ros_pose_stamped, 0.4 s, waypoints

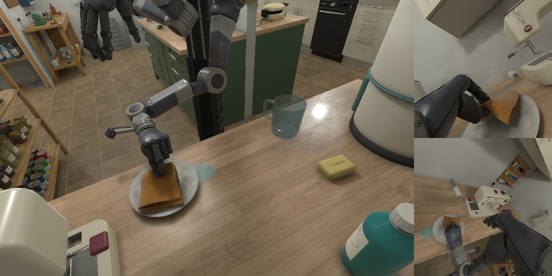R 518 62 366, 0 0 -100, 100 0 0, 96, tips 15 -12 123, 21 106 124, 4 106 125, -13 107 122, -28 104 102. L 633 138 68, 53 52 -67, -40 -55 -74, 9, tips 11 -27 125, 23 -50 126, 6 -52 126, -10 -43 56, -22 -42 51. Camera 917 421 487, -70 -31 -65, -33 94 -10
right_pose: {position: {x: 0.5177, y: 0.0616, z: 0.3656}, orientation: {x: -0.707, y: -0.707, z: 0.001, w: 0.000}}
right_gripper: {position: 0.0960}
right_thumb: {thumb_x: 0.0149, thumb_y: -0.0120, thumb_z: 0.1231}
right_index: {index_x: 0.0211, index_y: 0.1056, index_z: 0.1242}
right_middle: {middle_x: 0.0039, middle_y: 0.1063, middle_z: 0.1253}
right_ring: {ring_x: -0.0126, ring_y: 0.1067, ring_z: 0.1216}
right_little: {little_x: -0.0282, little_y: 0.1044, little_z: 0.1022}
left_pose: {position: {x: 0.6327, y: 0.1379, z: 0.0679}, orientation: {x: -0.861, y: 0.309, z: -0.177, w: 0.363}}
left_gripper: {position: 0.0088}
left_thumb: {thumb_x: 0.0110, thumb_y: -0.0275, thumb_z: 0.1249}
left_index: {index_x: 0.0233, index_y: -0.0500, index_z: 0.1256}
left_middle: {middle_x: 0.0061, middle_y: -0.0524, middle_z: 0.1257}
left_ring: {ring_x: -0.0101, ring_y: -0.0435, ring_z: 0.0557}
left_little: {little_x: -0.0220, little_y: -0.0419, little_z: 0.0510}

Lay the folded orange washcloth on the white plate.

right_pose: {position: {x: 0.5176, y: 0.0619, z: 0.3656}, orientation: {x: -0.707, y: -0.707, z: 0.001, w: 0.000}}
left_pose: {position: {x: 0.6186, y: 0.1281, z: 0.0461}, orientation: {x: -0.864, y: 0.326, z: -0.139, w: 0.358}}
left_gripper: {position: 0.0002}
left_thumb: {thumb_x: 0.0161, thumb_y: -0.0475, thumb_z: 0.1195}
left_index: {index_x: 0.0214, index_y: -0.0421, index_z: 0.1224}
left_middle: {middle_x: 0.0054, middle_y: -0.0450, middle_z: 0.1220}
left_ring: {ring_x: -0.0100, ring_y: -0.0430, ring_z: 0.0556}
left_little: {little_x: -0.0214, little_y: -0.0411, little_z: 0.0512}
